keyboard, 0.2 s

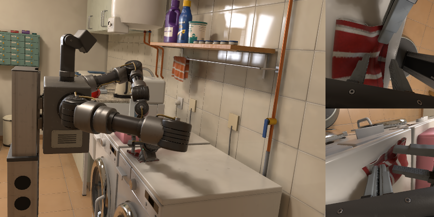R -57 500 1430, -26 66 71, -31 -75 58, 3. L -79 491 1479, 0 93 -37, -90 -16 -40, 40. Base. Camera 1375, 2 18 98, 100 -8 0

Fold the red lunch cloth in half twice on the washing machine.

R> a2 f1 s2 x3 L> r6 w2
